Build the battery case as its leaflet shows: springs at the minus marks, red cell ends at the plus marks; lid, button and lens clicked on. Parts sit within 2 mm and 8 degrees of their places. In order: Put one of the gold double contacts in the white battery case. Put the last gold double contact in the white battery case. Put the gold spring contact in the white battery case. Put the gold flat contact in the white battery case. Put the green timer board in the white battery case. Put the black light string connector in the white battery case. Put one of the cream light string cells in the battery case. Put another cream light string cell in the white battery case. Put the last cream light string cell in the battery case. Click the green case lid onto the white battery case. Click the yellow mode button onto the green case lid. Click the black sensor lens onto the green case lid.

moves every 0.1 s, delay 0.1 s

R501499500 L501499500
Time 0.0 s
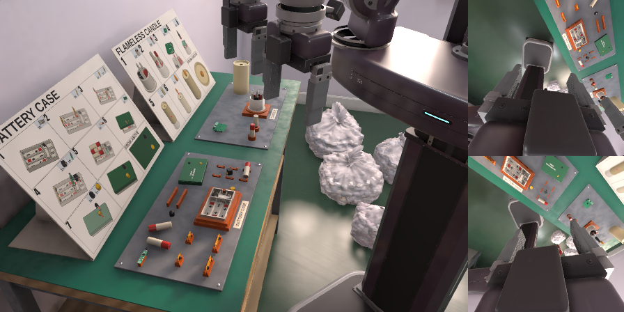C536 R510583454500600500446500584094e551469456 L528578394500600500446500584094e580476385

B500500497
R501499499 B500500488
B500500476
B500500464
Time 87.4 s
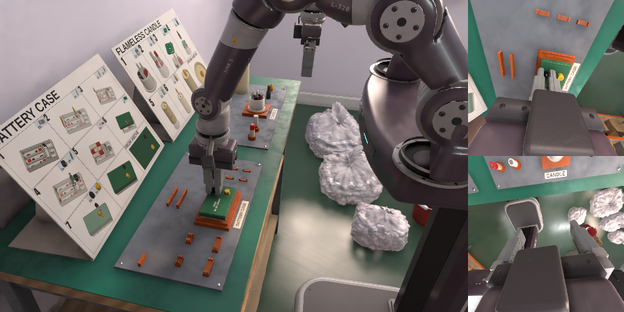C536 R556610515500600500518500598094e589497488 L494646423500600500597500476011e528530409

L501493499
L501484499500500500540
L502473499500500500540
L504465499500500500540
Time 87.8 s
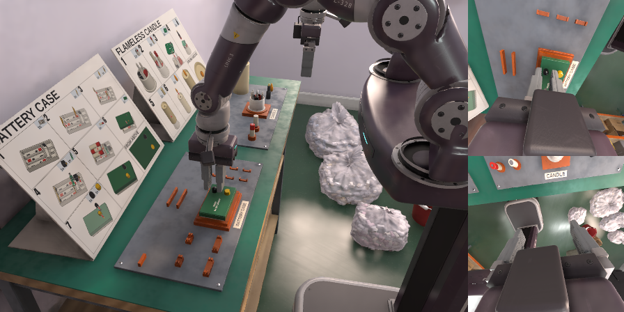C536 R556610515500600500518500598094e589497488 L494643423500600500597500476035e529528408

L511460498500500500510
L518461496
L521467494
L520474494
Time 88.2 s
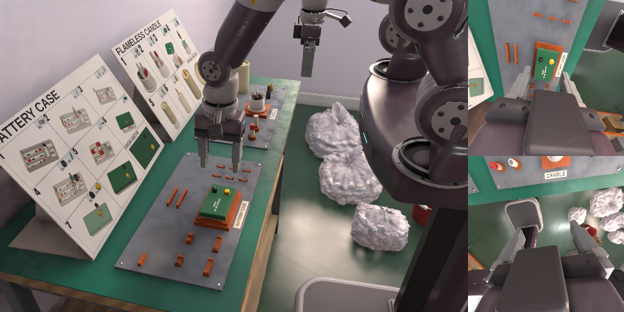C536 R556610515500600500518500598094e589497488 L499627422499600500597501476060e537516405

L516481495
L511487497
L506493498
hold
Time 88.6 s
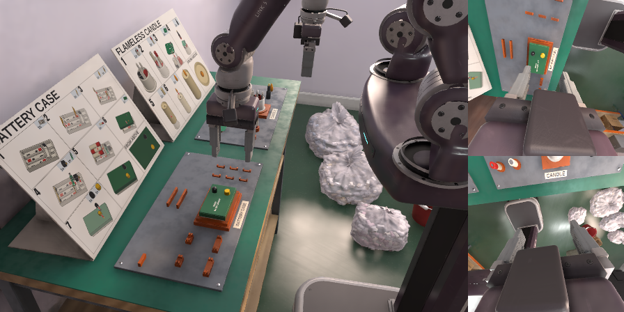C536 R556610515500600500518500598094e589497488 L504620421499600500597501476060e545509402

hold
hold
hold
hold
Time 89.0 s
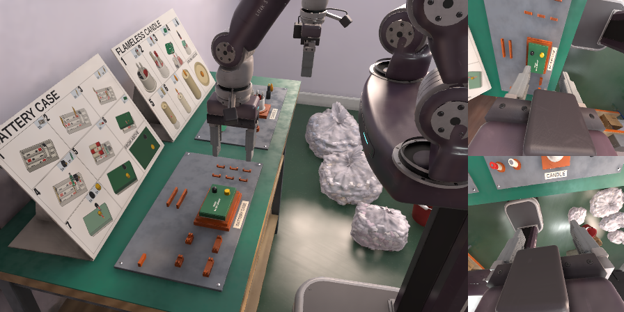C536 R556610515500600500518500598094e589497488 L504620421500600500597500476060e545509402

hold
hold
hold
hold
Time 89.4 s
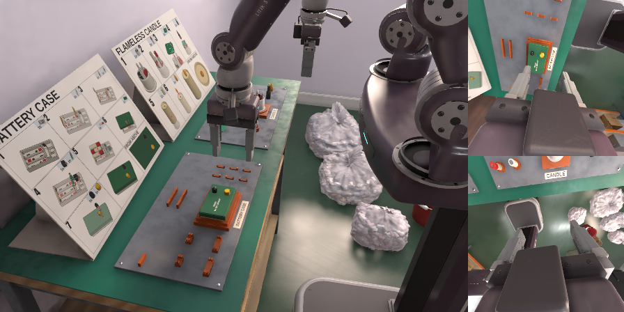C536 R556610515500600500518500598094e589497488 L504620421500600500597500476060e545509402

hold
hold
hold
hold
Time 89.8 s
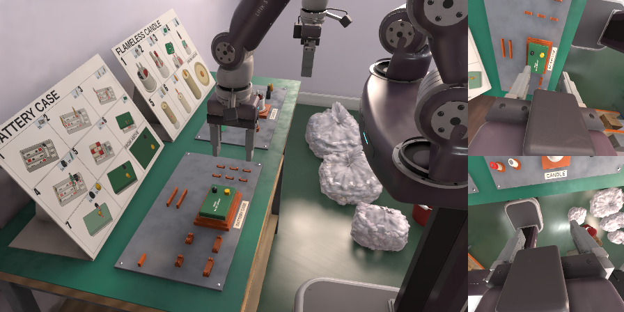C536 R556610515500600500518500598094e589497488 L504620421500600500597500476060e545509402

done
